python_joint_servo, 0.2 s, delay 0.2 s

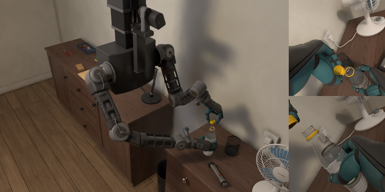R joints 43 8 -80 68 -145 1 -92, 509 226 961, -17 92 -34, 98 18 0, 46, tips 16 16 124, 21 76 125, 4 79 125, -12 82 121. L joints 18 4 -16 122 -24 -114 42, 500 224 1108, 1 0 -100, -76 -65 -1, 25, tips 15 -25 124, 24 -64 125, 6 -65 125, -10 -42 56. Torso joints 567. Base. Camera 1185 -816 2107, -64 51 -57, 62 78 0
right.servo_j([0.742, 0.140, -1.394, 1.191, -2.538, 0.020, -1.608])
right.gripper.move(0.046)
right.move_thumb(0.016, 0.016, 0.124)
right.move_index(0.021, 0.076, 0.125)
right.move_middle(0.004, 0.079, 0.125)
right.move_ring(-0.012, 0.082, 0.121)
left.servo_j([0.317, 0.069, -0.271, 2.126, -0.416, -1.988, 0.726])
left.gripper.move(0.025)
left.move_thumb(0.015, -0.025, 0.124)
left.move_index(0.024, -0.064, 0.125)
left.move_middle(0.006, -0.065, 0.125)
left.move_ring(-0.010, -0.042, 0.056)
torso.move(0.567)
base.move(0.000, 0.000, 0.000)

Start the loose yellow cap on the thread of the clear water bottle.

right.servo_j([0.743, 0.140, -1.394, 1.192, -2.537, 0.023, -1.607])
right.gripper.move(0.032)
right.move_thumb(0.020, 0.059, 0.109)
right.move_index(0.020, 0.049, 0.118)
right.move_middle(0.004, 0.064, 0.121)
right.move_ring(-0.012, 0.076, 0.121)
left.servo_j([0.321, 0.051, -0.291, 2.063, -0.428, -1.942, 0.758])
left.gripper.move(0.010)
left.move_thumb(0.016, -0.036, 0.122)
left.move_index(0.023, -0.057, 0.124)
left.move_middle(0.006, -0.059, 0.123)
left.move_ring(-0.010, -0.042, 0.057)
